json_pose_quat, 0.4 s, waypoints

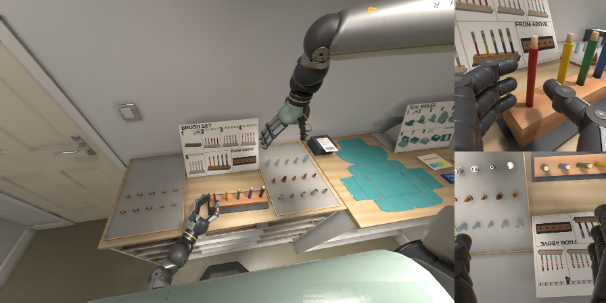R 494 -268 377, 0 0 -100, 0 100 0, 126, tips 0 -75 145, 23 74 147, 0 74 147, -23 74 147. L 430 17 87, 81 -58 0, -58 -81 -1, 28, tips 0 23 145, 23 -22 147, 0 -22 146, -23 -22 146. Base. Head -8 48. Camera 132 -12 751, 66 -9 -75, -14 -99 0
{"right": {"position": [0.494, -0.268, 0.377], "rotation": [0.001, 0.000, -1.000, 0.000], "gripper": 0.126, "thumb": [0.000, -0.075, 0.145], "index": [0.023, 0.074, 0.147], "middle": [0.000, 0.074, 0.147], "ring": [-0.023, 0.074, 0.147]}, "left": {"position": [0.430, 0.017, 0.087], "rotation": [0.212, 0.672, -0.222, 0.674], "gripper": 0.028, "thumb": [0.000, 0.023, 0.145], "index": [0.023, -0.022, 0.147], "middle": [0.000, -0.022, 0.146], "ring": [-0.023, -0.022, 0.146]}, "base": [0.000, 0.000, 0.000], "head": [-0.140, 0.839]}

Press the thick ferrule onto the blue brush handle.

{"right": {"rotation": [0.000, 0.000, -1.000, 0.000]}, "left": {"position": [0.418, 0.024, 0.090], "rotation": [0.213, 0.672, -0.222, 0.674], "thumb": [0.000, 0.023, 0.144], "index": [0.023, -0.022, 0.146]}}
